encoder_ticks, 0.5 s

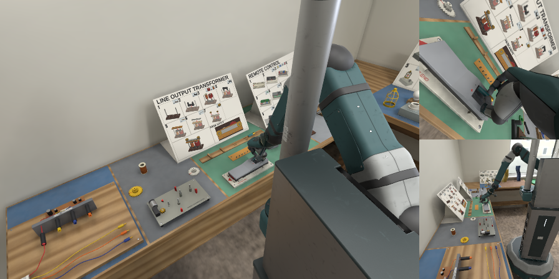R joints -87 47 108 -14 -23, 90 573 39, 23 5 -97, -25 97 -1, 0, tips 18 36 106, 19 56 108, 6 44 64. Torso joints 646. Base. Camera -328 -153 785, 22 76 -61, 94 -32 -6
1059,2585,3278,1889,1792,0,18,36,106,19,56,108,6,44,64,646,0,0,2048

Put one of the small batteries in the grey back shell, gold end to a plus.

1056,2588,3280,1885,1795,0,17,38,105,20,52,106,6,44,64,646,0,0,2048
